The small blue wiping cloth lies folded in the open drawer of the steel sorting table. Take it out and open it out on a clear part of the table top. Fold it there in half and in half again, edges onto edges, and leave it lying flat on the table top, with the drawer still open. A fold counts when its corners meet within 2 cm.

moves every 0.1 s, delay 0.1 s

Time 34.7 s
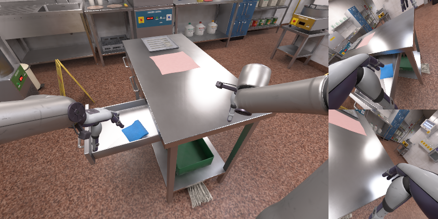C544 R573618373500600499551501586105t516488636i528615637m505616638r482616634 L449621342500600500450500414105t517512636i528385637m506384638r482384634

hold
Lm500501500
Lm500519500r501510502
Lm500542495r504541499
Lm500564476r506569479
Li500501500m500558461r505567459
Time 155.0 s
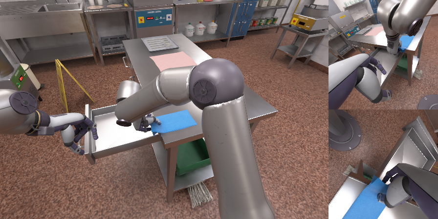C544 R490636367570561537433574503000t517537636i524568637m506533589r489529579 L437612327521597488473494404023t516480637i525417638m506464598r489469588

Rt500506499i499494499m500500496r500500496
R498500500t500506499i500495499r500500496
R498500500t500507498i499494498m500499496r500500497
R498500499t500507498i499494498m500499496r500500497
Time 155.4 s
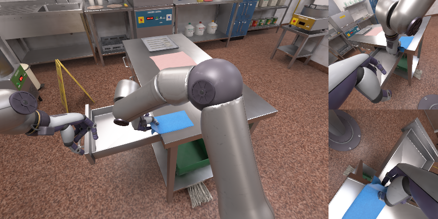C544 R489636367570561537433574503000t518543635i523562636m506533586r489529575 L437612327521597488473494404023t516480637i525417638m505464598r489469588

R498501499t500508498i499493498m500499496r500500497
Rt501508498i500493498m500499496
R499501500i499492497m500499496r500499498
R499500500t501509497i499491497m500499496
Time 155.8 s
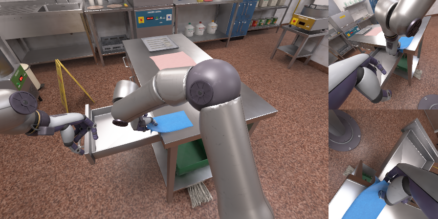C544 R488636367570561537433574503000t517545635i523561636m506533582r489529572 L437612327521597488473494404023t516480637i525417638m506464598r489469588

hold
hold
Rt501510497i499490496
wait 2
R501500501499500505500t501508497i500492497m500500499r500500501
R502499501498500509500t500501499i500498499m500501504r500501508
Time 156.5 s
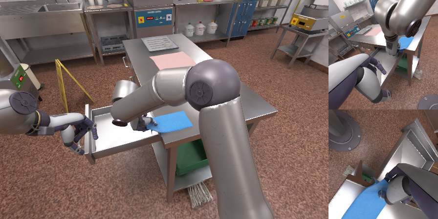C544 R488636367569562537433574503000t517545635i523561636m505532581r489528571 L437612327521597488473494404023t516480637i525417638m505464598r489469588

R505499502497500512500t499492501i500504501m500502512r500503512
R507499503496500513500t499489502i500507502m500503515r500503512
R508500503496500512500t499490502r500502509
R506501503496500511500m500502508r500501506
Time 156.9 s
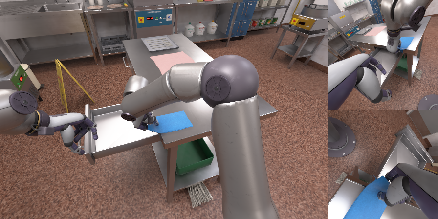C544 R489637367557575534421561499000t517537636i524566638m506534593r489530583 L437612327521597488473494404023t516480637i525417638m505464598r489469588

R505502502497500507500t500499500
R504503501499500504500m500501502r500500502
hold
hold
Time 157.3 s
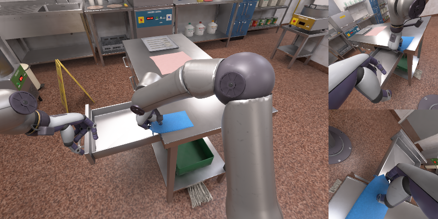C544 R491638368549581531415553497001t517534637i524568638m505536598r489531588 L437612327521597488473494404023t516480637i525417638m505464598r489469588

hold
hold
R501502501t500494501i501505500
R504503501t500486500i501511500
R505503501t500479500i501515500
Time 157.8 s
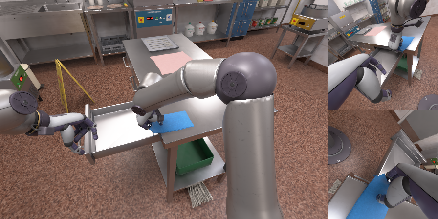C544 R491638368549581531415553497006t516531637i524571638m505536598r489531588 L437612327521597488473494404023t516480637i525417638m505464598r489469588

R504502501t501477499i502516500
R502501501t500489500
R502501501t500498500
R503502501
